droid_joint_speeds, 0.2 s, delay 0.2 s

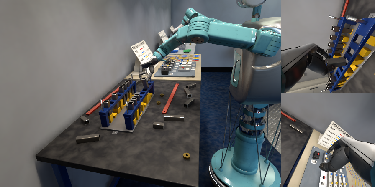R joints 109 58 -76 112 -112 98 -112, 516 -301 293, 0 0 -100, 94 -35 0, 28, tips 15 17 124, 15 76 125, 6 44 74. L joints 116 16 -124 79 -121 76 -120, 646 213 165, 5 60 -80, -100 1 -5, 9, tips 19 -32 124, 20 -66 125, 7 -45 63. Torso joints 299. Base. Camera 350 1167 502, 30 -87 -39, -95 -29 -8

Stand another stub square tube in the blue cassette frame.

[0.00, 0.00, 0.00, 0.00, 0.00, 0.00, 0.00, 0.71, 0.000, 0.000, 0.000, 0.000, 0.000, 0.000, 0.000, 0.000, 0.000, -0.02, 0.14, -0.12, 0.49, -0.70, 0.25, 1.02, 1.00, 0.000, 0.000, 0.000, 0.000, 0.000, 0.000, 0.000, 0.000, 0.000, 0.000, 0.000, 0.000, 0.00]
